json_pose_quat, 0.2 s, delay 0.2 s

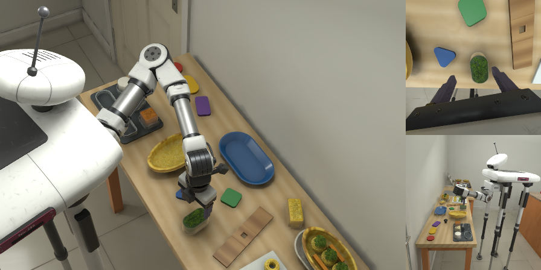R 438 -237 91, 1 1 -100, 3 -100 -1, 82. Base. Camera -113 -763 1418, 45 42 -79, 73 -69 5
{"arm": {"position": [0.438, -0.237, 0.091], "rotation": [0.006, -1.000, -0.017, -0.003], "gripper": 0.082}, "base": [0.000, 0.000, 0.000]}

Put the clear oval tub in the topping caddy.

{"arm": {"position": [0.423, -0.255, 0.037], "rotation": [0.001, -1.000, 0.014, 0.000]}}
